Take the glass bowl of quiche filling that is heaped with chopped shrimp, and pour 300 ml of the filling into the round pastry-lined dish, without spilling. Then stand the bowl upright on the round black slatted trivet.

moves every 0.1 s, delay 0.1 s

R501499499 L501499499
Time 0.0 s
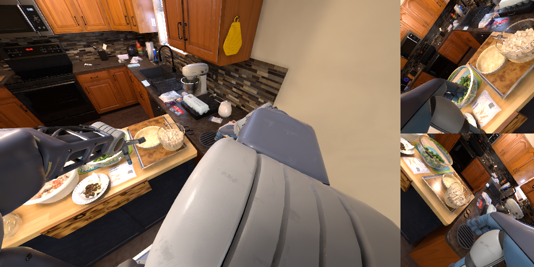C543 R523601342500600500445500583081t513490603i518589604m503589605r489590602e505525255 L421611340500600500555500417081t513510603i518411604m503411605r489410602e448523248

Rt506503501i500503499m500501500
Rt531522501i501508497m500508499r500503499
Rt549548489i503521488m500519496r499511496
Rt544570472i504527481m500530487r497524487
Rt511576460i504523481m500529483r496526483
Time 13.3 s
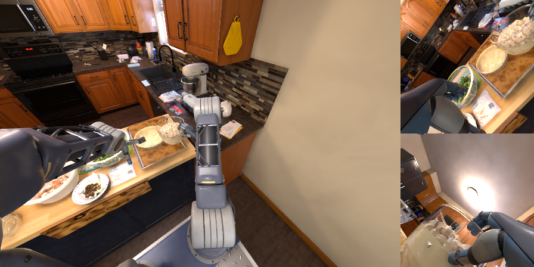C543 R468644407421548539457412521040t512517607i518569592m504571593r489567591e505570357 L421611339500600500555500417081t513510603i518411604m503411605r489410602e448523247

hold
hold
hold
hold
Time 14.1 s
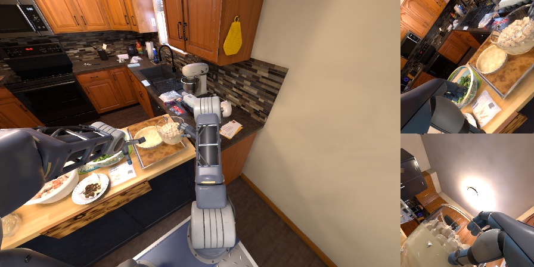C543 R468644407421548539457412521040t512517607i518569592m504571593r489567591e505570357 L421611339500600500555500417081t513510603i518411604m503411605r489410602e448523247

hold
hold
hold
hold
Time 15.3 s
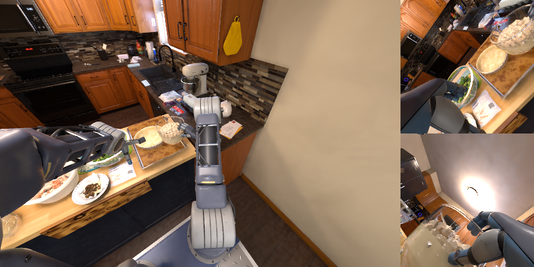C543 R468644407421548539457412521040t512517607i518569592m504571593r489567591e505570357 L421611339500600500555500417081t513510603i518411604m503411605r489410602e448523247

hold
hold
hold
hold
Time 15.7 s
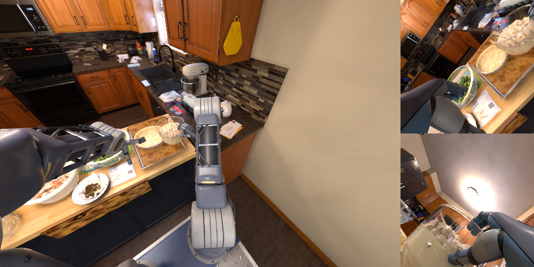C543 R468644407421548539457412521040t512517607i518569592m504571593r489567591e505570357 L421611339500600500555500417081t513510603i518411604m503411605r489410602e448523247

hold
hold
hold
hold
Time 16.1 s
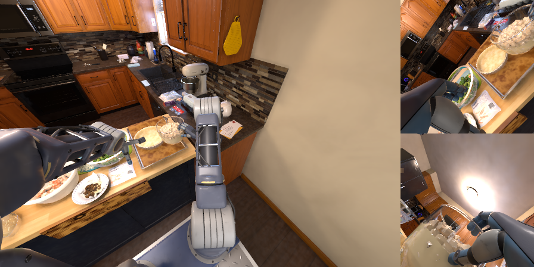C543 R468644407421548539457412521040t512517607i518569592m504571593r489567591e505570357 L421611339500600500555500417081t513510603i518411604m503411605r489410602e448523247

hold
hold
hold
hold
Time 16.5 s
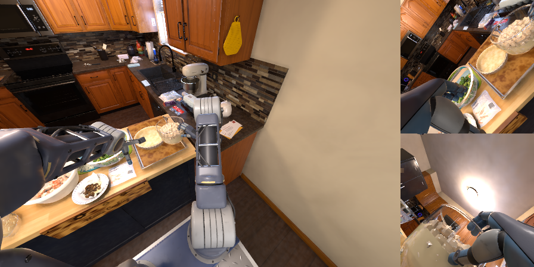C543 R468644407421548539457412521040t512517607i518569592m504571593r489567591e505570357 L421611339500600500555500417081t513510603i518411604m503411605r489410602e448523247

hold
hold
hold
hold
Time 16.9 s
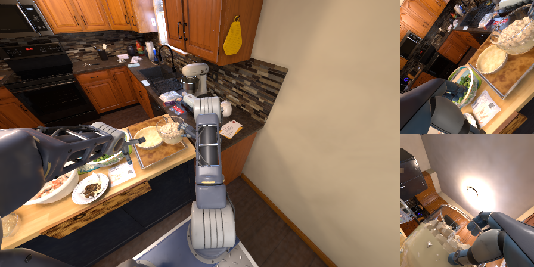C543 R468644407421548539457412521040t512517607i518569592m504571593r489567591e505570357 L421611339500600500555500417081t513510603i518411604m503411605r489410602e448523247

hold
hold
hold
R501493498
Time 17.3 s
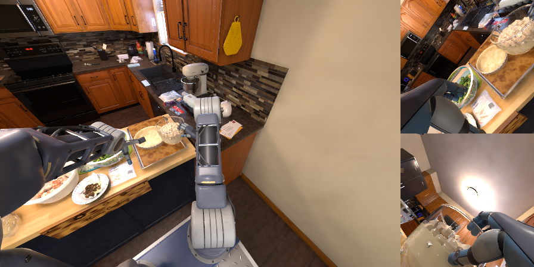C543 R468644407421548539457412521040t512517607i518569592m504571593r489567591e505570357 L421611339500600500555500417081t513510603i518411604m503411605r489410602e448523247

hold
hold
hold
hold
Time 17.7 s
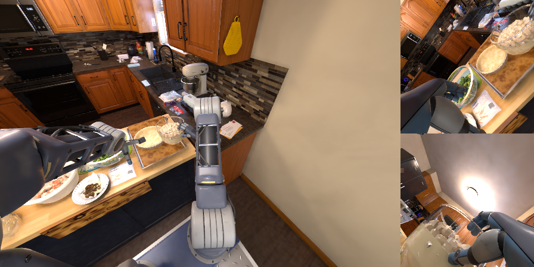C543 R468644407421548539457412521040t512517607i518569592m504571593r489567591e505570357 L421611339500600500555500417081t513510603i518411604m503411605r489410602e448523247

hold
hold
hold
hold
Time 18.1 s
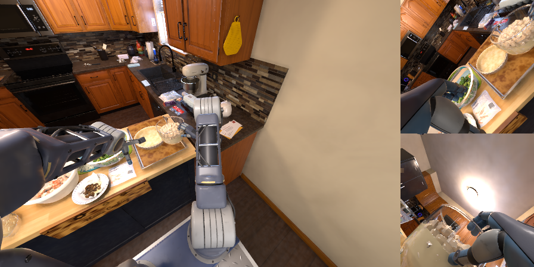C543 R468644407421548539457412521040t512517607i518569592m504571593r489567591e505570357 L421611339500600500555500417081t513510603i518411604m503411605r489410602e448523247

hold
hold
hold
hold
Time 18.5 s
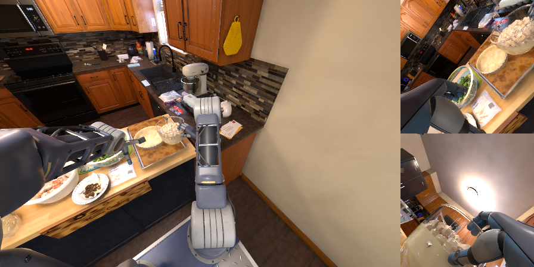C543 R468644407421548539457412521040t512517607i518569592m504571593r489567591e505570357 L421611339500600500555500417081t513510603i518411604m503411605r489410602e448523247

hold
hold
hold
hold
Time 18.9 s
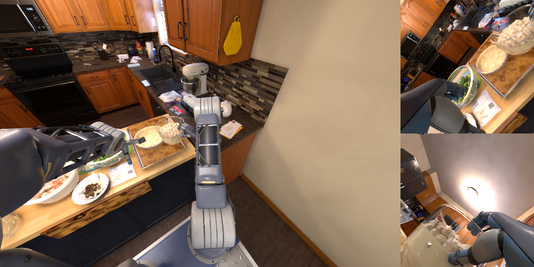C543 R468644407421548539457412521040t512517607i518569592m504571593r489567591e505570357 L421611339500600500555500417081t513510603i518411604m503411605r489410602e448523247

hold
hold
hold
hold
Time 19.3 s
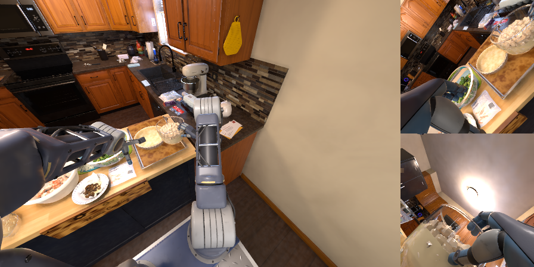C543 R468644407421548539457412521040t512517607i518569592m504571593r489567591e505570357 L421611339500600500555500417081t513510603i518411604m503411605r489410602e448523247

hold
hold
hold
hold
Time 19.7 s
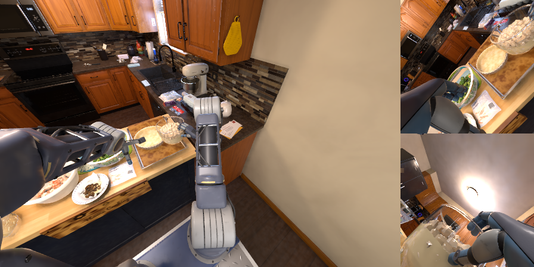C543 R468644407421548539457412521040t512517607i518569592m504571593r489567591e505570357 L421611339500600500555500417081t513510603i518411604m503411605r489410602e448523247

hold
hold
hold
hold
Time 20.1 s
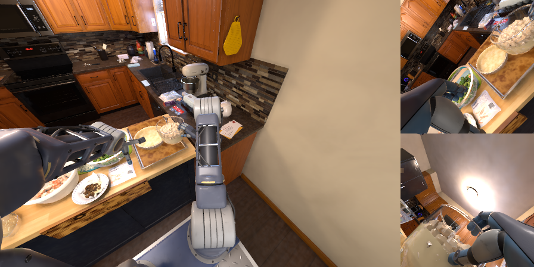C543 R468644407421548539457412521040t512517607i518569592m504571593r489567591e505570357 L421611339500600500555500417081t513510603i518411604m503411605r489410602e448523247

hold
hold
hold
hold
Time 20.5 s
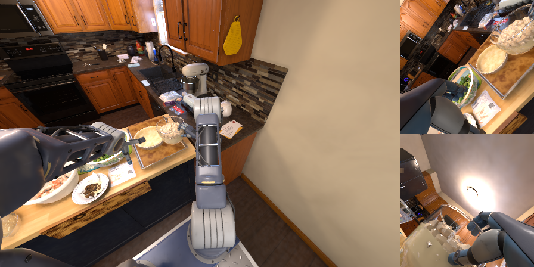C543 R468644407421548539457412521040t512517607i518569592m504571593r489567591e505570357 L421611339500600500555500417081t513510603i518411604m503411605r489410602e448523247

hold
hold
hold
hold
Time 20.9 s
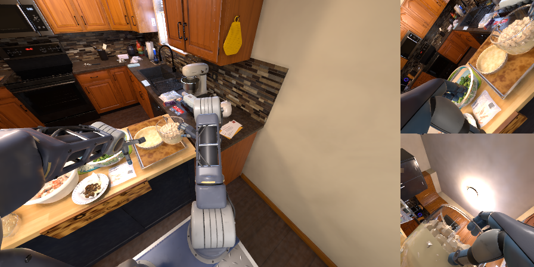C543 R468644407421548539457412521040t512517607i518569592m504571593r489567591e505570357 L421611339500600500555500417081t513510603i518411604m503411605r489410602e448523247

hold
hold
hold
hold
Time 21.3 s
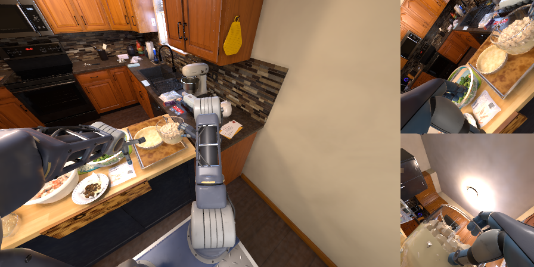C543 R468644407421548539457412521040t512517607i518569592m504571593r489567591e505570357 L421611339500600500555500417081t513510603i518411604m503411605r489410602e448523247

hold
hold
hold
hold
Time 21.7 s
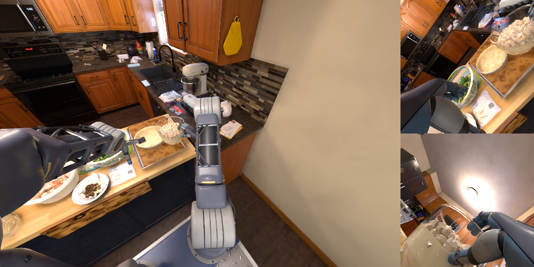C543 R468644407421548539457412521040t512517607i518569592m504571593r489567591e505570357 L421611339500600500555500417081t513510603i518411604m503411605r489410602e448523247

hold
hold
hold
hold
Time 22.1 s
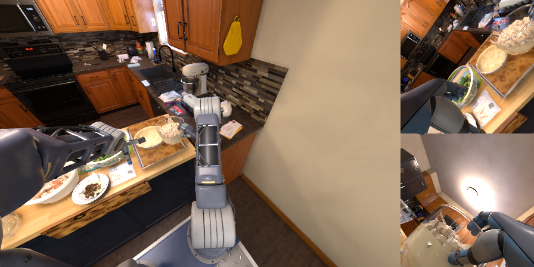C543 R468644407421548539457412521040t512517607i518569592m504571593r489567591e505570357 L421611339500600500555500417081t513510603i518411604m503411605r489410602e448523247

hold
hold
hold
hold
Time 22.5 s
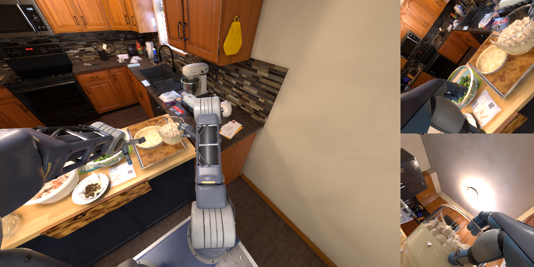C543 R468644407421548539457412521040t512517607i518569592m504571593r489567591e505570357 L421611339500600500555500417081t513510603i518411604m503411605r489410602e448523247

hold
R498490499504499505500 L496503504501501500500
R495487500503499503500e491494497 L491507511502502501500
R491483501502498501500e487487493 L486511518503503502500
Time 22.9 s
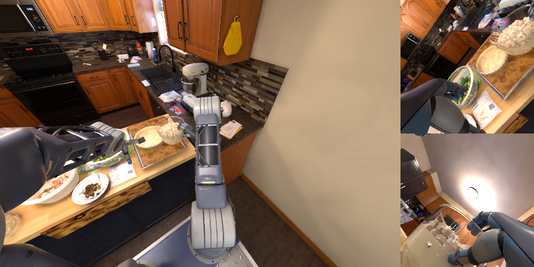C543 R467643407422549538456413521041t512517607i518569592m504571593r489567591e505569357 L420612341500600500554500416081t513510603i518411604m503411605r489410602e448523248

R488482502501497499500e490485491 L483514522504504502500
R486480503500496498500e491483489 L480517527505505502500
R486480503500496497500e491483488 L478517528505505502500
R489484502501497499500e494488491 L483513522504504502500
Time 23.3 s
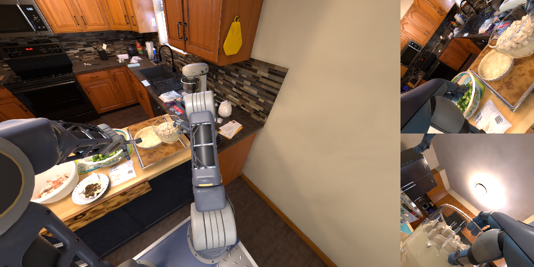C543 R462638408426559532446419524041t512517607i518569592m504571593r489568591e499563352 L412619352497600506549507413081t513510603i518411604m503411605r489410602e442525260

R494487501502497501500e497493495 L489508515503502502500
R496489501502498502500e498495497 L491506512503502501500
R496489501502499502500e498495496 L491506511502502501500e510506521
R495489500502499502500t503536490e498495496 L493507509501502500500e516508524
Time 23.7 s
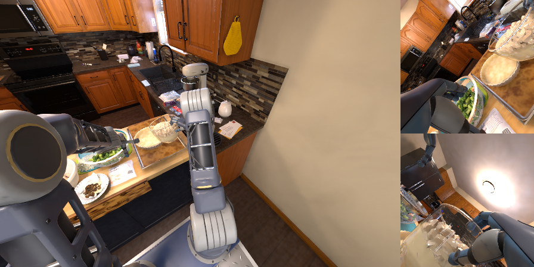C543 R458636410429565528440424525040t512517607i518569592m504571593r489568591e496559349 L407624360496599511545511412081t513510603i518411604m503411605r489410602e441528271

R493488500502498501500e497494495 L489509514502502501500e519513532
R489486502501496498500t502536489e494492493 L482512525505504503500e516520542
R485486503499495496500e492493492 L476517530506505503500e507527546
R484487504498496496500t499536489e491494493 L475519531505505503500e499530545
